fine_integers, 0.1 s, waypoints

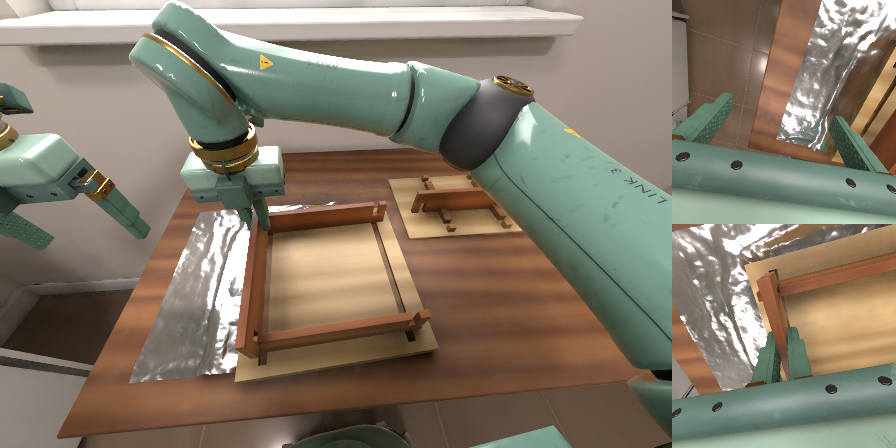R 498 70 99, 0 0 -100, -3 -100 0, 10. L 474 270 146, 0 0 -100, -4 -100 0, 110. Base. Head -10 50. Camera 246 -13 375, 63 -11 -77, -17 -99 0
49757,7024,9893,-31371,549,36,971,47396,26993,14603,31383,-551,13,11000,0,0,0,-1729,8732

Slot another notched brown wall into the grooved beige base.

49757,7024,7693,-31454,385,-52,0,47337,26945,14668,31276,-501,-15,11000,-24,36,-3,-1704,8734
